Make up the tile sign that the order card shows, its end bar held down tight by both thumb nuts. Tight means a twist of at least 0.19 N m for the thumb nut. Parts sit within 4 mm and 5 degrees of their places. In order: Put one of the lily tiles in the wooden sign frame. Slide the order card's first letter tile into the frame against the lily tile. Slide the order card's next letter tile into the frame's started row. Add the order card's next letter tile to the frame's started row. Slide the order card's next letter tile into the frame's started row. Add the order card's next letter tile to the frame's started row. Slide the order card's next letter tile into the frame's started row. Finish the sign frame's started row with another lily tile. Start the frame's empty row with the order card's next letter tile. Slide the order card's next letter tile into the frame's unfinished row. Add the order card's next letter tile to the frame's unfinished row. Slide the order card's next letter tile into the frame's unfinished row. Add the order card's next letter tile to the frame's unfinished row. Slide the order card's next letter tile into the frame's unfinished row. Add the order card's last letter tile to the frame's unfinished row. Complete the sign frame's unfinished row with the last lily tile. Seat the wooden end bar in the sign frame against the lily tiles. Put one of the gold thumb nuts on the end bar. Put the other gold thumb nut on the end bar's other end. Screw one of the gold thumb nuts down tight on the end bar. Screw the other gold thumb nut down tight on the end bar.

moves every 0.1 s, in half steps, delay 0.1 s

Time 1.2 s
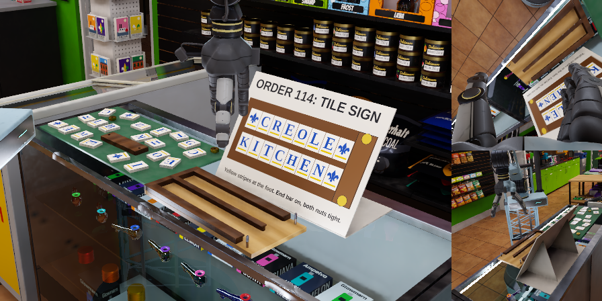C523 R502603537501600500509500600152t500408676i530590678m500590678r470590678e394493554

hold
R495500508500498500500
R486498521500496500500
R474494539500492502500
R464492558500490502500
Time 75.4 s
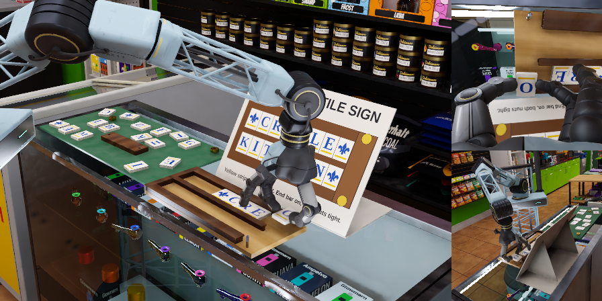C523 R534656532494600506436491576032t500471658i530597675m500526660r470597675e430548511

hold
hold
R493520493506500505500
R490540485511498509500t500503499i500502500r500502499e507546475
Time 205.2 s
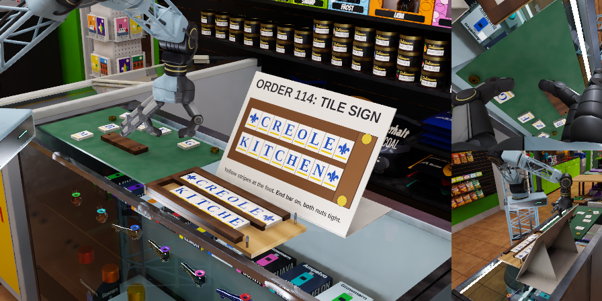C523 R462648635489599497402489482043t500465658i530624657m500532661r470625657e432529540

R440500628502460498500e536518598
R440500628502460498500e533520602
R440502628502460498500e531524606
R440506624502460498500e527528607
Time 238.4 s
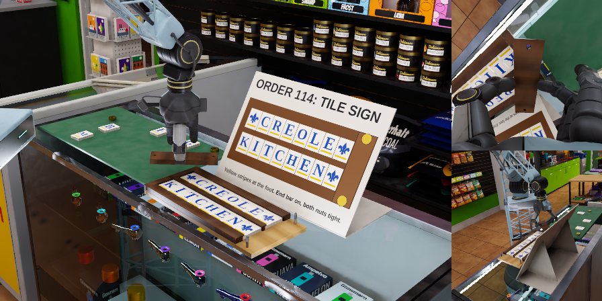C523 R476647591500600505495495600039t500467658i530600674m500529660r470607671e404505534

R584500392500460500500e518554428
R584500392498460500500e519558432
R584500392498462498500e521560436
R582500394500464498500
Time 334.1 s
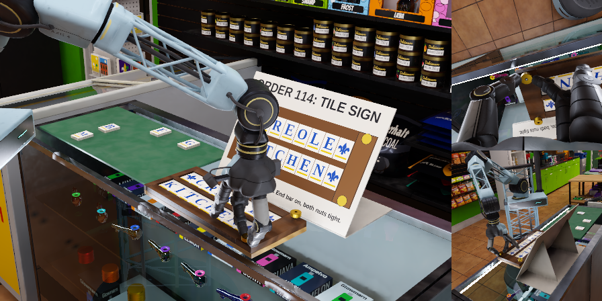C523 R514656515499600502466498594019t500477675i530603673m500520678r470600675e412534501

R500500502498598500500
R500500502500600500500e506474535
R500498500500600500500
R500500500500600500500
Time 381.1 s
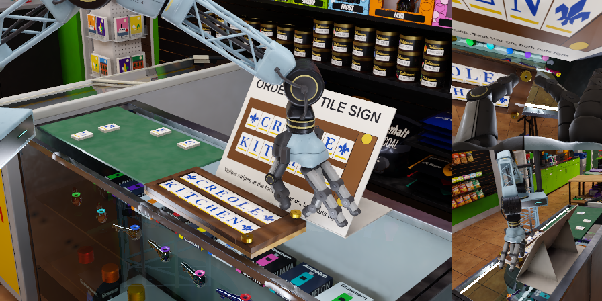C523 R541654539501600499579499439031t500472675i530624657m500526677r470624657e437532548

R500508500
Rt500504501m500496501
hold
Rt500504500m500496500
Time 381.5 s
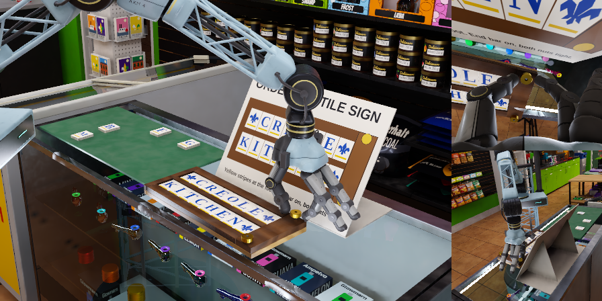C523 R541655539501600499579499439030t500472676i530624657m500526678r470624657e438533548

Rt500505500m500494500
Rt500505500m500494500
Rt500501500m500495500
Rt500503499m500496498
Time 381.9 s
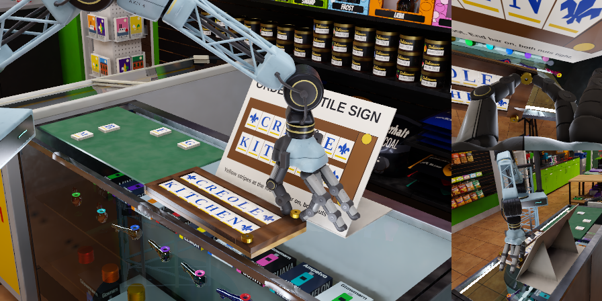C523 R541655539501600499579499439021t500476676i530624657m500520679r470624657e438533548

Rt500506497i500497502m500492496r500495504
Rt500509496i500493506m500487494r500493506
Ri500493506r500492506
Rt500509497i500492506r500492506
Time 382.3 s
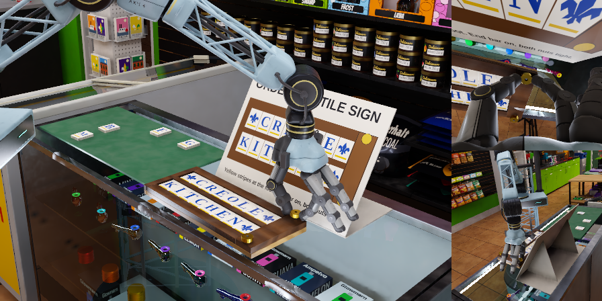C523 R541655539501600499579499439019t500477676i530620661m500519678r470619661e438533548

Ri500492506r500492506
Ri500492506r500492505
Ri500492505r500492505
Ri500493505r500492505
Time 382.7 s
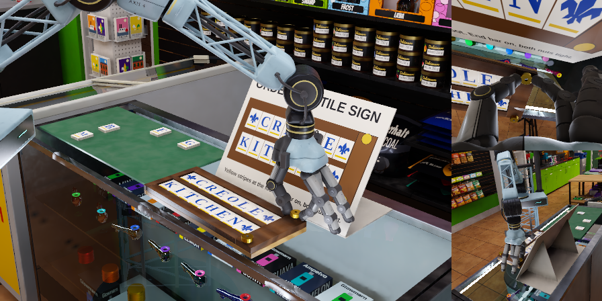C523 R541655539501600499580499439018t500477675i530611668m500519678r470609668e438533548

Ri500496502r500492505
Ri500497502r500492505
Ri500501499r500493504
hold
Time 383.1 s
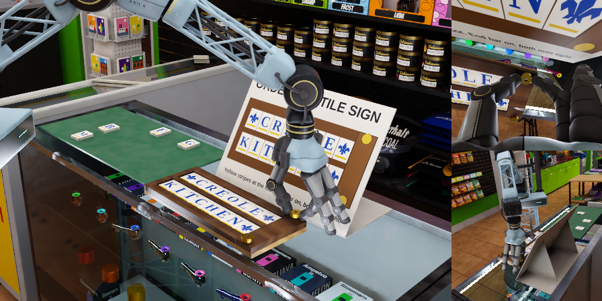C523 R541655539501600499580499439018t500477675i530602674m500519678r470600674e438533548

hold
R500498500498538500500
R498496500498578500500
R498496502498600498500
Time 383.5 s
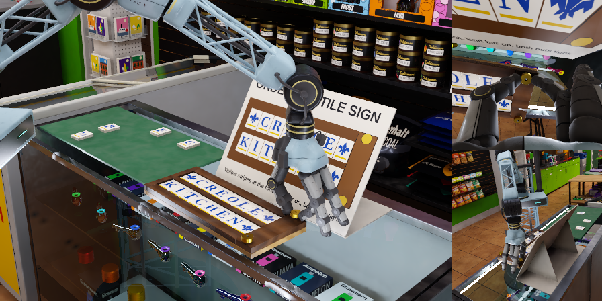C523 R541655539501600498569498427018t500477676i530603673m500519677r470597676e438533549

R498496500500602498500
R500496500500600500500
R500498498500600500500
R500498500498600500500
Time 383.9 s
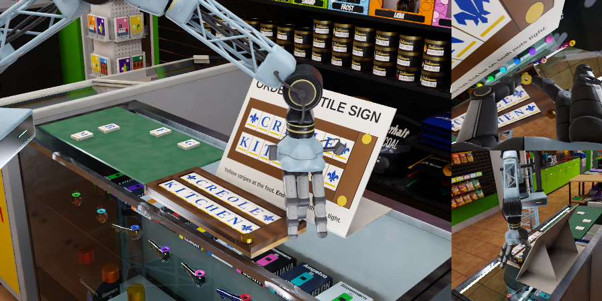C523 R541655539500600498505498400018t500477676i530603673m500519678r470597676e439532557

R498496500498600500500e507502533
R498498498498600500500
R498498498500602500500
R498498498500602500500
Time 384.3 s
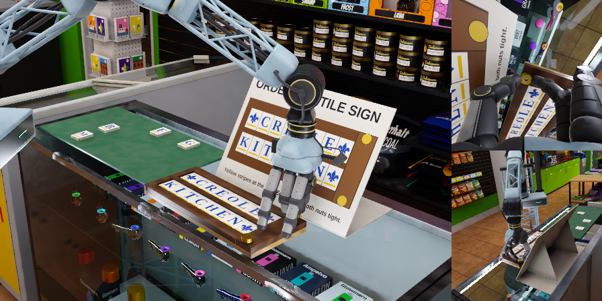C523 R541655540499600499439498421018t500477676i530603673m500519677r470597676e441533564

R500498498498600500500
R498496498498600500500
R498496498498588500500t500506498i500503498m500492497
R498496498500552500500t500501500i500501500m500498500
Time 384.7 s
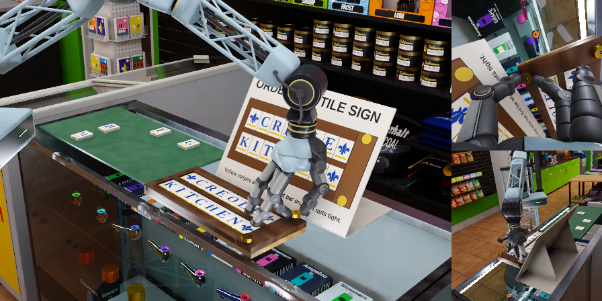C523 R541655540499600500402499480018t500477676i530603673m500519677r470597676e443535571

R498494498500506500500t500499500m500501500
R498492498500454500500
R498492498500418500500t500500499i500500501m500501499
R500496500500402500500t500499500m500502500
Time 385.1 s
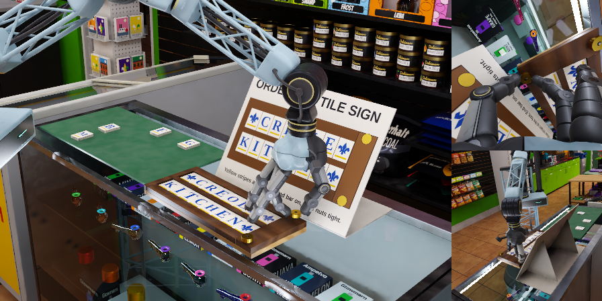C523 R541654539499600499403499475021t500475676i530603673m500520678r470597676e443535573

R500498500500400500500t500497500i500502499m500504500r500503498
R500500500500400500500t500497500e492492461
R500500500500400500500
R500500500500400500500t500499500i500513492r500513492
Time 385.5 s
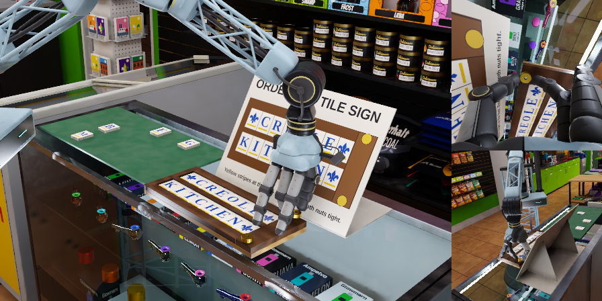C523 R541654539499600498443498418027t500473676i530603674m500523677r470599674e441533566

R500500502500398502500i500509494m500501501r500518488
R500500502500398502500i500514490r500519488
R500500500502400500500i500508494m500501500r500514490
R500500498502402500500r500508494
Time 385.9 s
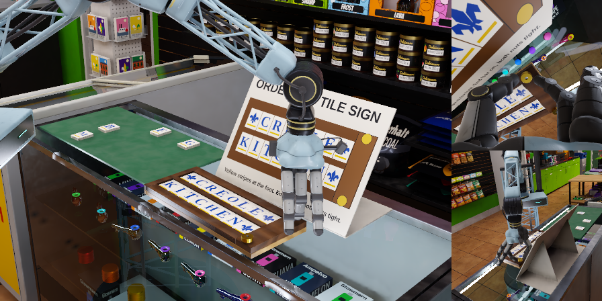C523 R541654539500600497511497401028t500473676i530614666m500524678r470618662e439532559

R500502500502400500500i500505496r500504496e491500453
R500506502500400500500i500505495
R500506500500418500500i500505495
R500504500500454500500i500505496
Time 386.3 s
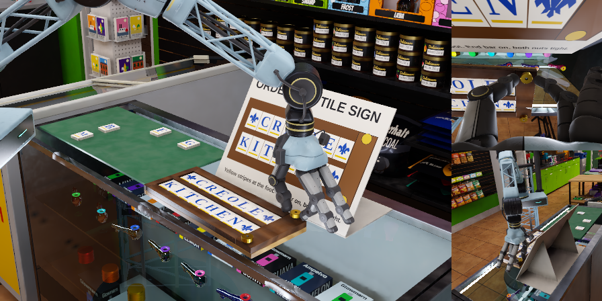C523 R541655539502600498572497431029t500473676i530619662m500525678r470624658e438531551

Rt500503500i500506494m500498500
Rt500505500m500496500r500501500
Rt500505500
Rt500505500m500496500
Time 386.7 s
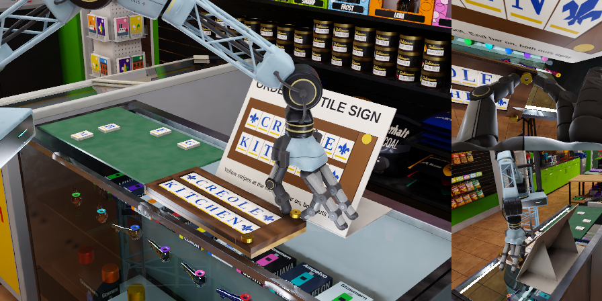C523 R541655539502600498580498440023t500476676i530620661m500522678r470625656e438532548

Rt500501500m500496500
Rm500501500
Rt500504498i500504496m500496498r500499501
Rt500508497i500501499m500491496r500495504
Rt500510497i500497503m500487496r500492507
Rt500509497i500494504r500493506
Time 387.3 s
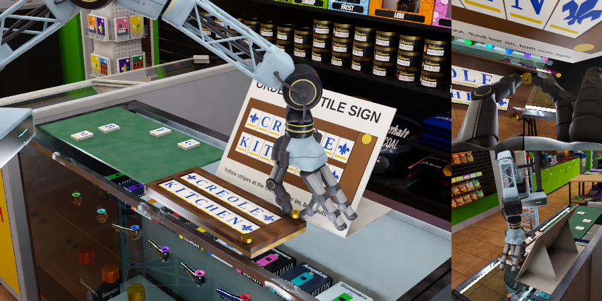C523 R541655539502600498580498440018t500478676i530617664m500520677r470621660e438532548

Ri500494504r500492506
Ri500493505r500492506
Ri500492505r500492506
Ri500492505r500492505
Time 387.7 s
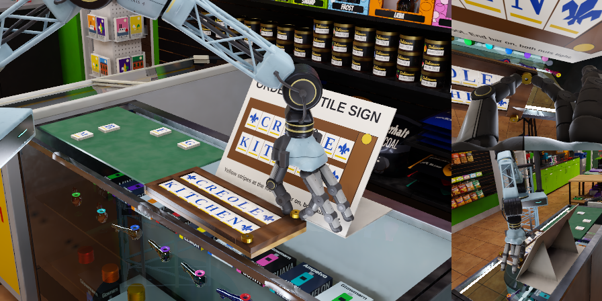C523 R541655539502600498580498440018t500478676i530610669m500519677r470613667e437532548

hold
R500500500500504500500i500495503r500497502
R500500500500536500500i500496502r500495503
R500502500502574500500
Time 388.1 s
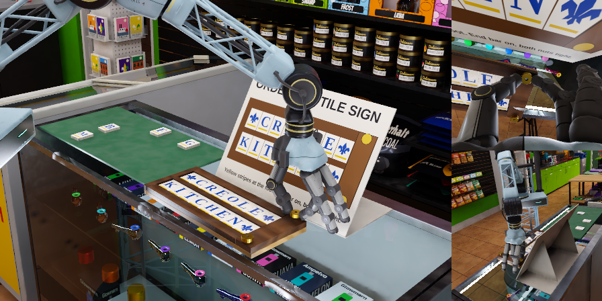C523 R541655539502600498578498438018t500478676i530602673m500519677r470606671e438532549

R500502500500596500500i500498501r500498501
R500500500500600500500i500497501r500499500
R500500500500600500500e507502533
R498500500500600500500r500498501
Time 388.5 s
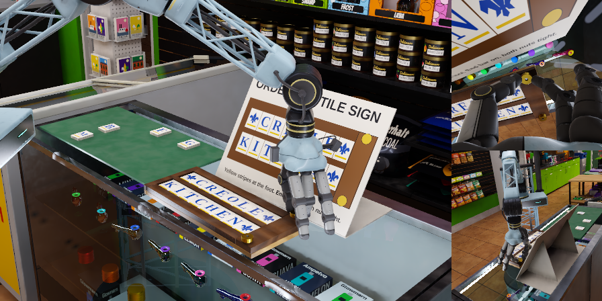C523 R541655540501600499524498403018t500478676i530598675m500519677r470602673e439532555

R498500498500600500500i500497501r500496502
R498500500498602500500
R498502500498602502500
R498500500500600502500
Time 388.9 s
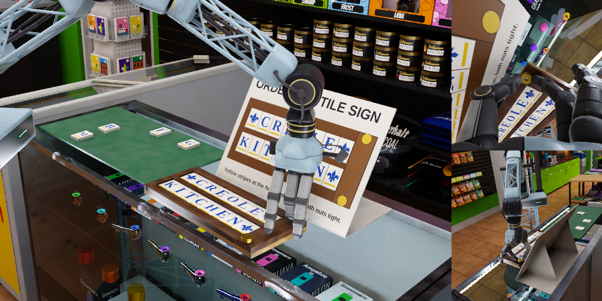C523 R541655540500600499455499411018t500478676i530595676m500519677r470598675e441533562

R500502498500600500500r500498501
R498500498498600500500
R498500500498600500500e507508531
R498500500498590500500t500506498m500493497
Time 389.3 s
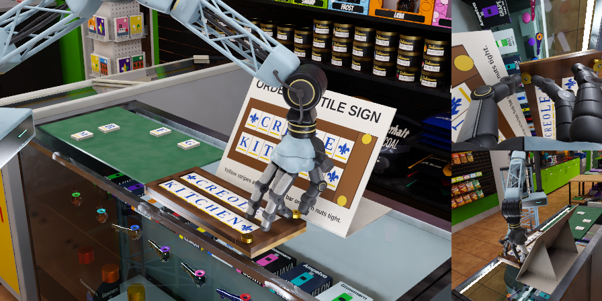C523 R541655540499600500408498462018t500477676i530595676m500519677r470597676e442534570

R498498498500556500500t500502499m500498499r500501500
R498496498500512502500t500499500m500501500
R498496498500460502500
R498494498500422500500m500501500
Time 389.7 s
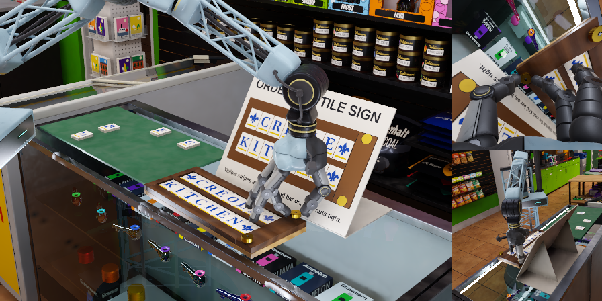C523 R541655539498600500401498484021t500475676i530595676m500519677r470598676e443535572

R500494500500402500500t500499500m500502500
R500496500500398500500t500498499m500504500
R500500500502398500500t500498499m500503500
R500500500502400500500
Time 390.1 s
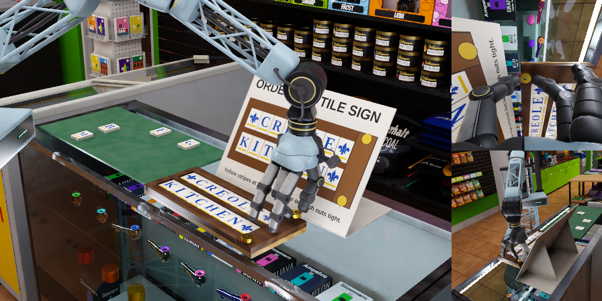C523 R541654539499600498428498430024t500474676i530595676m500522677r470598676e442534568

R500500500502400500500t500499500i500514492m500502500r500511493
R500500502500400500500i500517491r500513492e490492459
R500500502500400500500i500517490r500520486
R500498500502400500500i500514490r500515489
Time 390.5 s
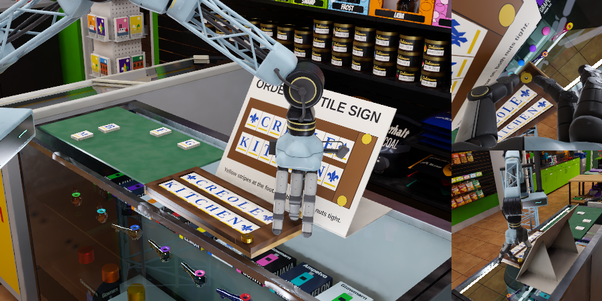C523 R541654540500600498491498400028t500473675i530609669m500524678r470608670e440532561

R500500500502400500500i500513490r500513490
R500502500502400500500
R500506500502400500500i500506495r500504496
R500506500502414500500r500502498
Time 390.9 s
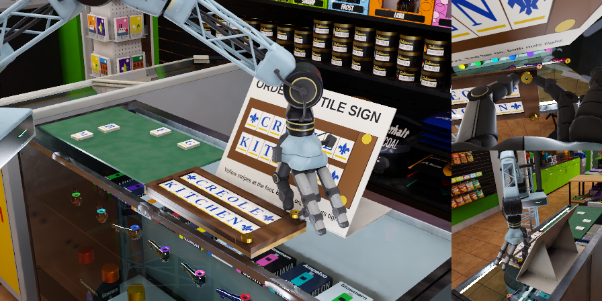C523 R541655540501600499565498424028t500473675i530623658m500524678r470623658e438532551

R500506500500450500500
Rt500502501i500501499m500498501
Rt500504501m500496501
Rt500504500
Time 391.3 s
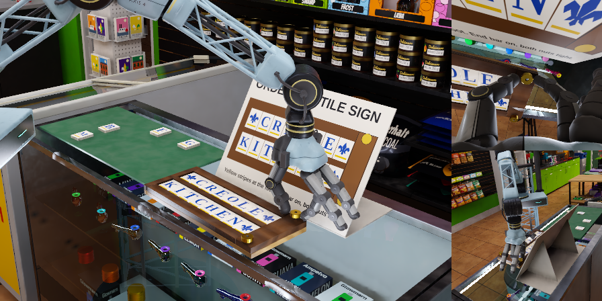C523 R541655540501600499580498440027t500474676i530624657m500524678r470625657e438532549

Rt500505500m500494500
Rt500506500m500494500
R500500500t500502500m500499499
Rt500503498i500499501m500494497r500499501
Rt500506497i500496504m500488495r500494505
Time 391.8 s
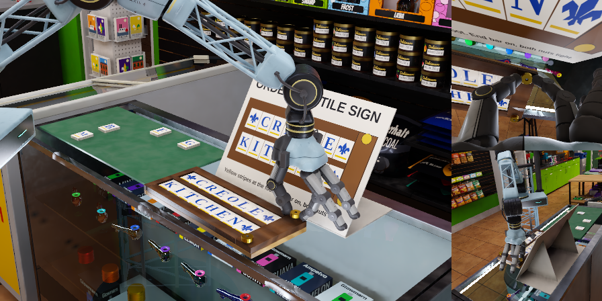C523 R541655540501600499580498440020t500478676i530624657m500521679r470625657e438532549

Rt500508496i500493506m500484494r500493506
Rt500508497i500492506m500486495r500492506
Ri500492506r500492506
Ri500492506r500492506
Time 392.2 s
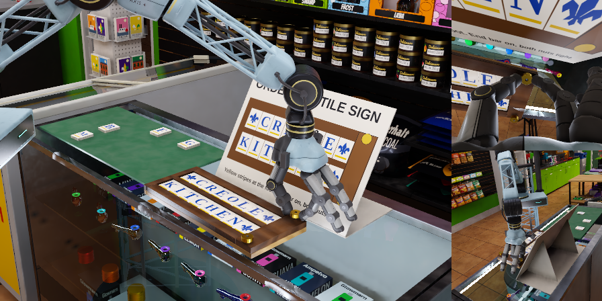C523 R541655539501600499580498440018t500478675i530617663m500519678r470617663e438533549

Ri500492505r500492505
Ri500492505r500492505
Ri500492505r500492505
R500498500500502500500i500492505r500492505
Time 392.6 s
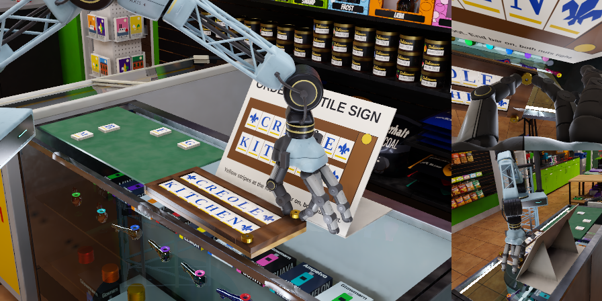C523 R541655539501600499580498440018t500478675i530608669m500519678r470607669e438532549

R500498500500532500500i500492505r500492505
R498498500500570500500i500491504r500492504
R498498500500594500500
R498498500500600500500
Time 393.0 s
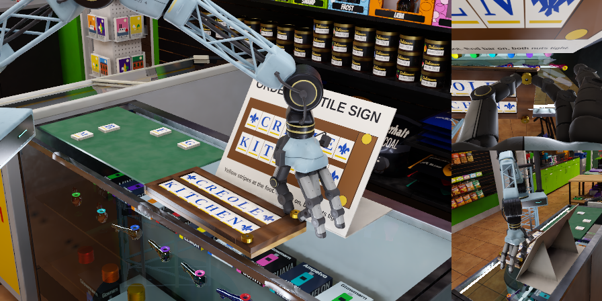C523 R541655539501600499557499418018t500478675i530597675m500519678r470598675e438532551

R498498500500600500500e507500533
R498498500498600500500
R498498500498600500500i500499501r500498501
R498498500498602500500
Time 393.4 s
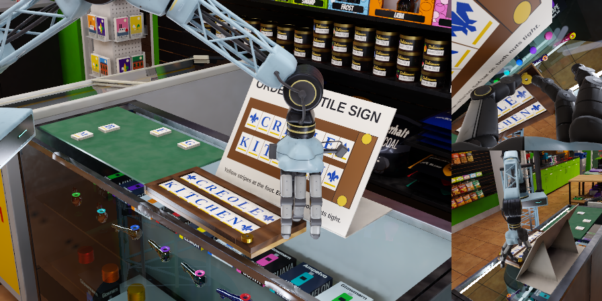C523 R541655540500600499491499400018t500478675i530595676m500519678r470596676e440532558

R498498500500602500500
R498498500500600500500
R498498500498600500500
R498498500498600500500e507508531
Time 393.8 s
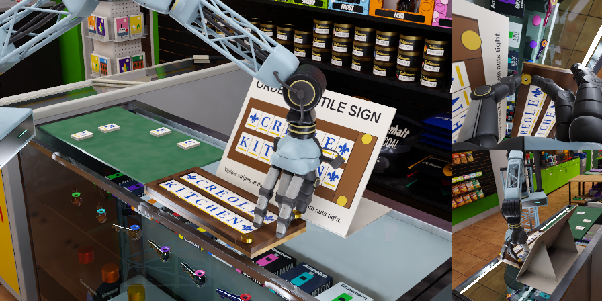C523 R541655540499600500428499431018t500477676i530594676m500519678r470594677e442533566

R498498500500600500500
R498498498500594500500t500507498m500491497
R498496500500560502500t500502499m500497499
R498494500498516502500t500500499m500501500
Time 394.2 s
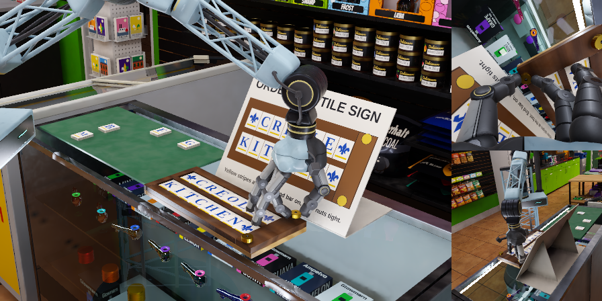C523 R541655540499600500400499491018t500477676i530594677m500518678r470594677e443535572

R498494498500464500500t500499500
R500492498500424500500m500501500
R500494498500404500500t500499500m500502500
R500498500500398500500t500497500m500504500
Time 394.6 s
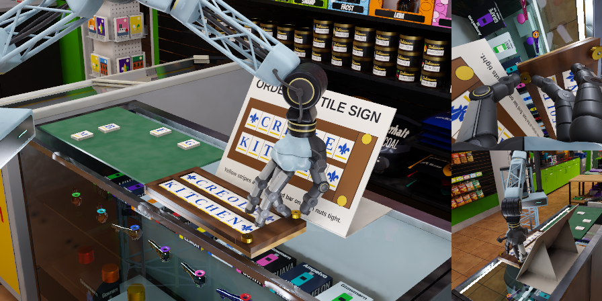C523 R541654539498600499408498462021t500475676i530594677m500519678r470594677e442534571

R500500500500398500500
R500500500500400500500i500506497m500504500r500506497
R500500500502400500500t500500499i500516491r500517491
R500500502502400500500t500501500i500520489r500517491e491492457
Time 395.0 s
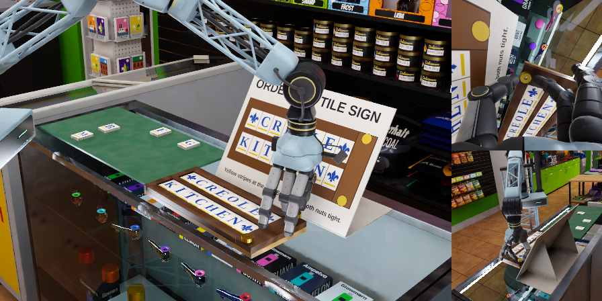C523 R541654539499600498455498411028t500472676i530597675m500524678r470597675e441533565

R500500500502400500500i500520488r500516490
R500500500500400500500i500515489r500514490
R500500500500400500500t500499500i500510492r500512491
R500500502502400500500t500499500r500508493
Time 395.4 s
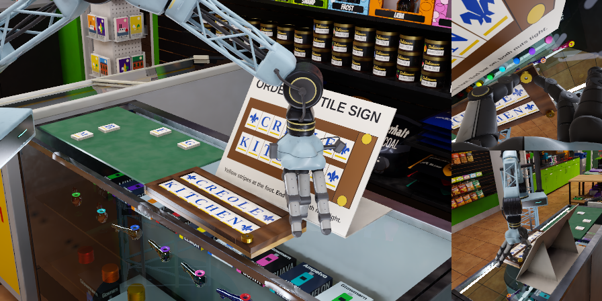C523 R541654539500600498524498403028t500473676i530620661m500525678r470619662e439532557

R500504500502400500500i500503497
R500508500502412500500
R500506500500446500500i500501499
Rt500502500m500498500r500501499
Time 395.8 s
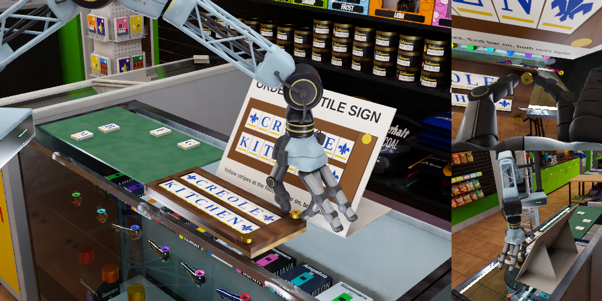C523 R541655540501600499578498438029t500473676i530621660m500525678r470624658e438532550

Rt500505500m500495500
R500500500
Rt500505500i500502498m500495500
Rt500505500m500499500
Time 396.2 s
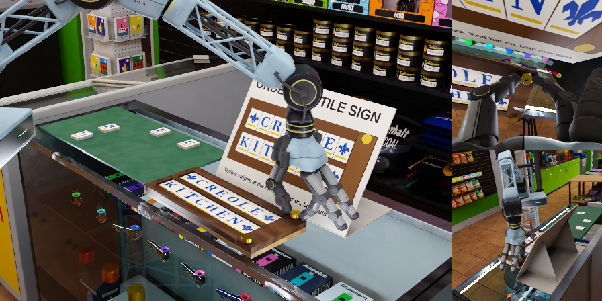C523 R541655539501600499580498440021t500476676i530623659m500521678r470625657e438532549

Rt500501499m500497499
Rt500504498i500500499m500492497r500497503
Rt500507497i500496503m500487495r500493506
Rt500508497i500493506m500486495r500493506
Ri500493505r500492506
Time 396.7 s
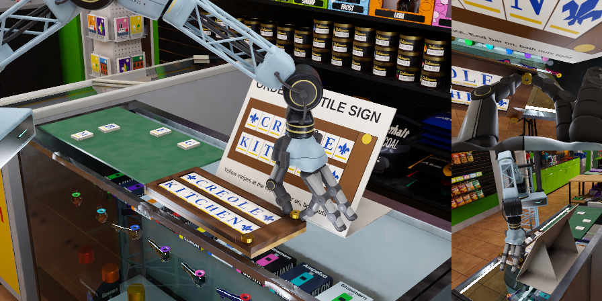C523 R541655539501600499580498440018t500478675i530617664m500520678r470620661e438532549

Ri500495504r500492506
Ri500496503r500492506
Ri500494504r500492505
Ri500497502r500492505
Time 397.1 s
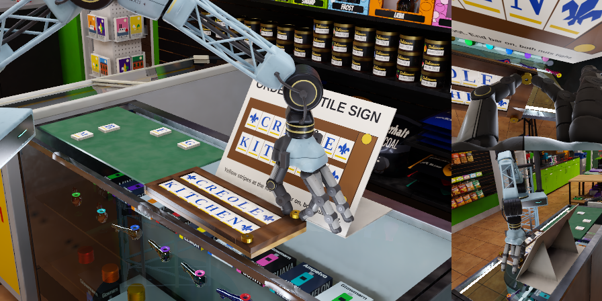C523 R541655539501600499580498440018t500478675i530610669m500519678r470611668e438532549

R500500500500528500500r500492505
R498500500500566500500i500499501r500492505e502498518
R498500500500594500500r500492504
R498500500500600500500
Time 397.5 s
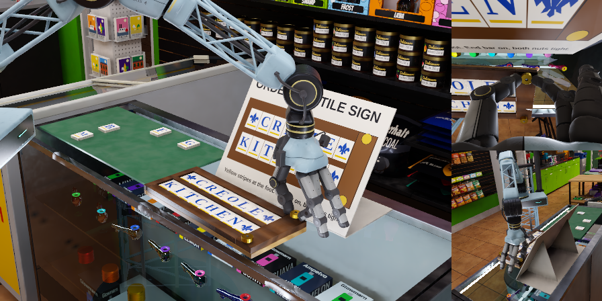C523 R541655539501600499559498419018t500478675i530607671m500519678r470602673e438532551

R498500500500602500500i500501499
R498500500498600500500r500497501
R498498500498600500500
R498498500500600500500i500497502m500488496r500498501
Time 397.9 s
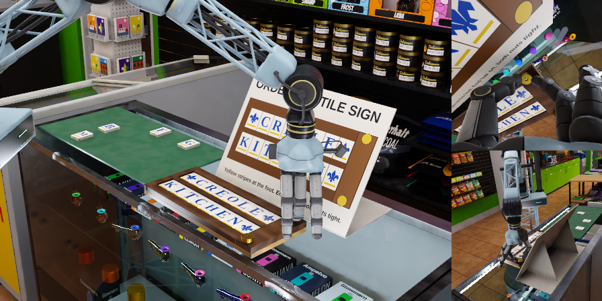C523 R541655539500600499492499400018t500478675i530607671m500519678r470596676e440532558

R498500500500600500500
R498500500500600500500
R498500500498600502500e507508531
R498500500498602502500t500509497i500501499
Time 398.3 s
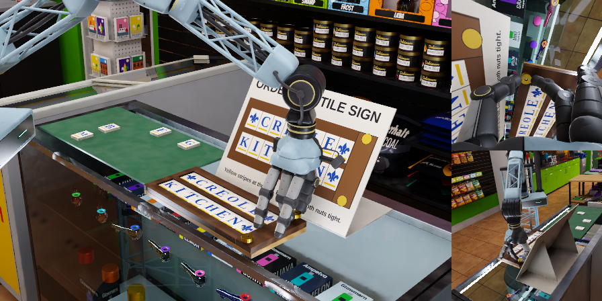C523 R541655540499600500429499429018t500477675i530604673m500519678r470595676e441533566

R498500500500600500500
R498498500500596500500t500507498i500501499m500491497
R498498500500564500500t500503499i500500501m500497499
R500496500498522502500t500500499m500501500
